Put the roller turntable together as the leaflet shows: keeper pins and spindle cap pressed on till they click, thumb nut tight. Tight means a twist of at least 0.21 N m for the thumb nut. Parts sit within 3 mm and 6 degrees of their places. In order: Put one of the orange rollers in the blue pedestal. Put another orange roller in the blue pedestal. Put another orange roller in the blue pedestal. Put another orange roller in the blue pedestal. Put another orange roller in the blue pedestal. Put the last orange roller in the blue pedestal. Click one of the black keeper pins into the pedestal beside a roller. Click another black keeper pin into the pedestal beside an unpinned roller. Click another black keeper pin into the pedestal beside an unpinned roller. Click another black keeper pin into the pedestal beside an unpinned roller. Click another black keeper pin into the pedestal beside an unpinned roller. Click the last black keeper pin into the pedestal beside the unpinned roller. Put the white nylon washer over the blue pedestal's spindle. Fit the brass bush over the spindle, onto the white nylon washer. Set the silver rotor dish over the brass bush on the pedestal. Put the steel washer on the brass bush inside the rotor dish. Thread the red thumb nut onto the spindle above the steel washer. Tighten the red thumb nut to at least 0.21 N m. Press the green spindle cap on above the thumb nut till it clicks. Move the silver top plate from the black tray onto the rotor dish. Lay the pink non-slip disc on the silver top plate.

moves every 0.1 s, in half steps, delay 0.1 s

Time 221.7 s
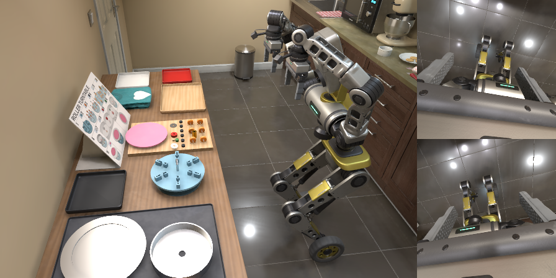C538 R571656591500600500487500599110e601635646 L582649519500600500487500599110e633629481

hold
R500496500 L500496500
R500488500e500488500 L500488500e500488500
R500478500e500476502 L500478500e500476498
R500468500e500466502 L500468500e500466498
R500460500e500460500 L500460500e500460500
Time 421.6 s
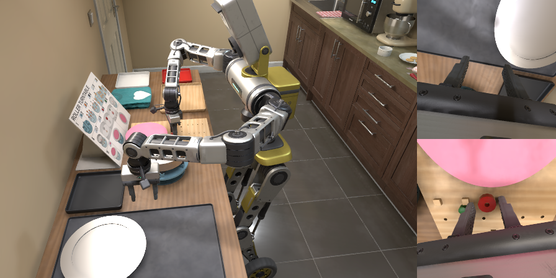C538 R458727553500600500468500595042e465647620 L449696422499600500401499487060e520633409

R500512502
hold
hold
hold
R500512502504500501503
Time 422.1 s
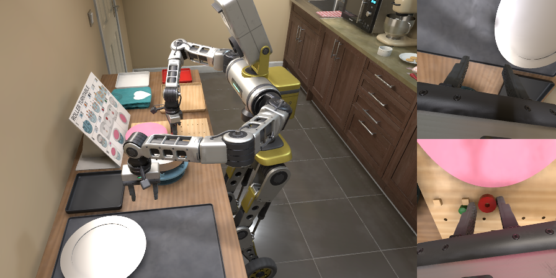C538 R458727552500600499467501595038e465647620 L449696422499600499401499488060e520633409

R500512502504500501503
R500512500502500498496
hold
hold
R498508502
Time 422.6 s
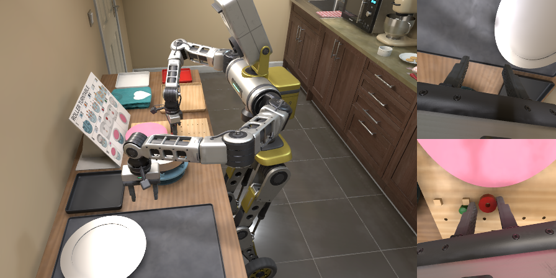C538 R458727552500600499467501594036e465647620 L449696422499600500401499487060e520633409

R498504502
R497502504
R497500504
R497498504
R500498500
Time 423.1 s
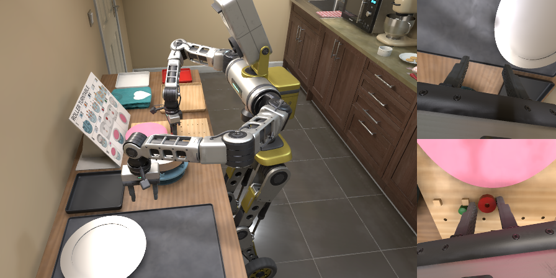C538 R458727553501600500467500595036e465647620 L449696422499600499401499487060e520633409

hold
R500500500500500500497
hold
hold
hold
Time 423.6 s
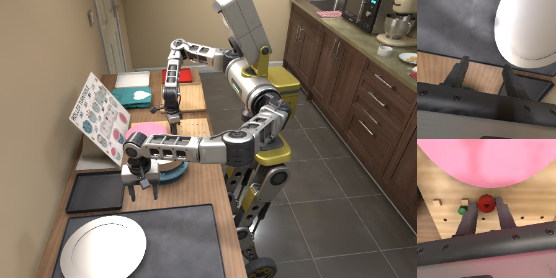C538 R458727553500600500467500595033e465647620 L449696422499600499401499487060e520633409

hold
R500504500
R500508500
R500510500
R502508500
hold
R500502500
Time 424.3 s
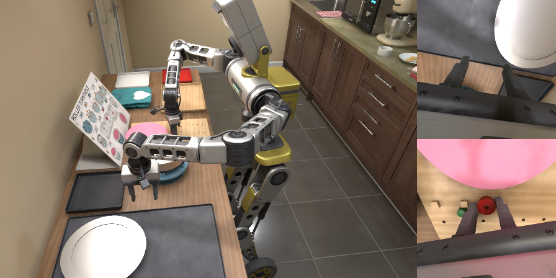C538 R458729553500600500467500595033e465648620 L449696422499600500401499487060e520633409

hold
hold
R500498500
R502498500500500500493
Re498492498
hold
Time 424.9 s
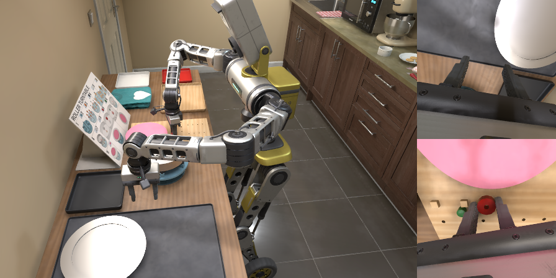C538 R458729553501600500467500595030e465648620 L449696422499600500401499487060e520633409

hold
R500500500500500500493
R500500500500500500504
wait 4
R500480500
R498456500500498500500
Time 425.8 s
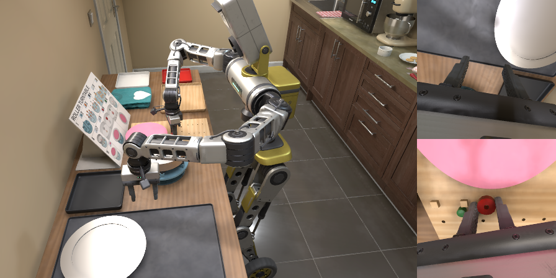C538 R458728553501600500467500595030e464647620 L449696422499600500401499487060e520633409

R499436496500486500500
R499424492500474500500
R497420483500470500500
R495422471500468500500
R493434456502468500500
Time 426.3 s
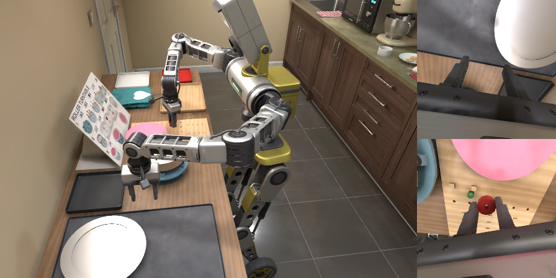C538 R458709550500600500450500587030e466640621 L449696422499600499401499487060e520633409

R494448442502468500500e473466445
R492464430500466500500
R489476421500468500500
R487488419500468500500
R488496417498468500500
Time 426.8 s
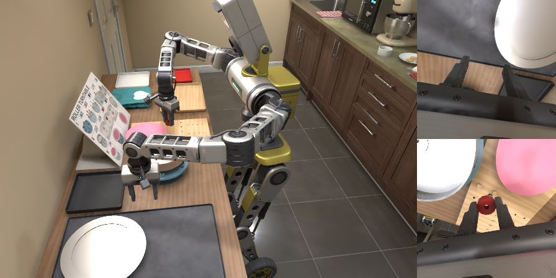C538 R456698532500600501426499568030e459633605 L449696422499600499401499487060e520633409

R490500417498468500500
R490502417498468500500
R490502417500468500500e489500419
R490502417500468502500
R489506421500468502500
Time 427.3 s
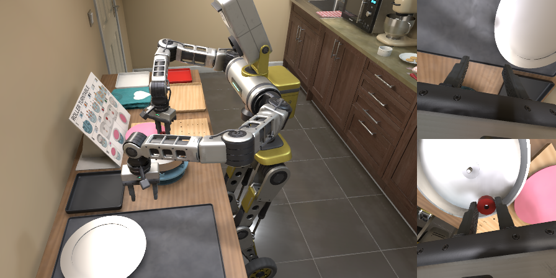C538 R453698509501600501409500542030e454634583 L449695422499600499401499487060e520633409

R488510429498470500500
R491512456498482500500
R496512485
hold
R500502502
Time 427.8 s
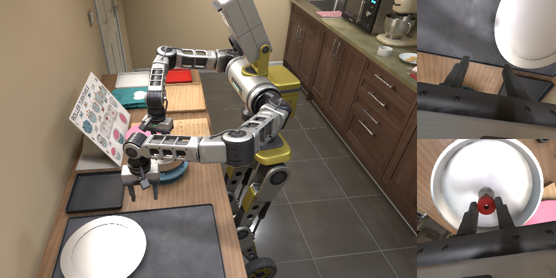C538 R451701497500600500403500526030e454636568 L449696422499600499401499487060e520633409

hold
hold
R500508500
R500516502
R502520500
R502518500
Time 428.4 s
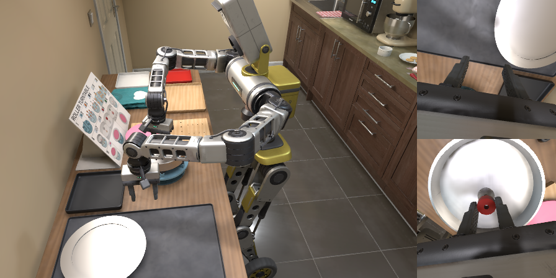C538 R451703497500600500403500526030e454637569 L449696422499600500401499487060e520633409

R502512500
hold
hold
hold
R500500502
hold
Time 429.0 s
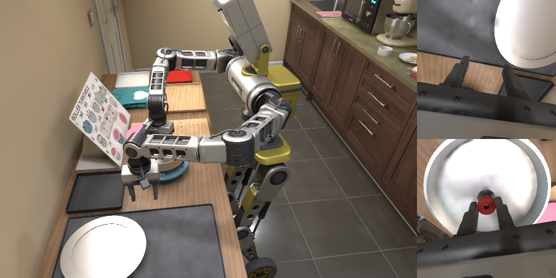C538 R452705497500600500403500526030e454639568 L449696422499600500401499487060e520633409

R500502502
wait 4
R500502500
R500504498
R500506498
R500504500
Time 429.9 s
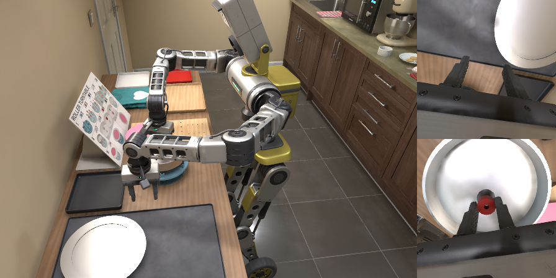C538 R452706498500600500403500526030e454639569 L449696422499600499401499487060e520633409

hold
R500502500
R500504500
hold
hold
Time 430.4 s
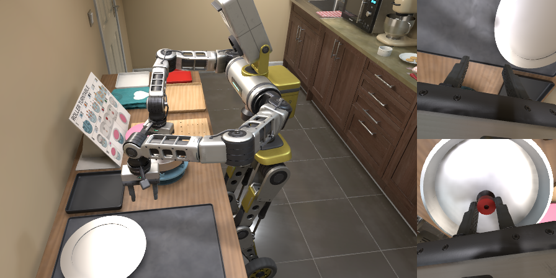C538 R452707498500600500403500526030e454640569 L449696422499600500401499487060e520633409

hold
hold
R500502500
R502506500
R502506500
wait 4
R500504500
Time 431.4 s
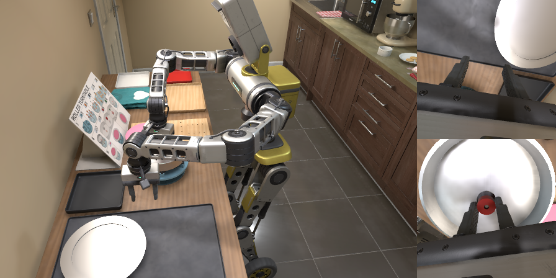C538 R452708498500600500403500526030e454640569 L449696422499600500401499487060e520633409

hold
R502506500
hold
hold
hold
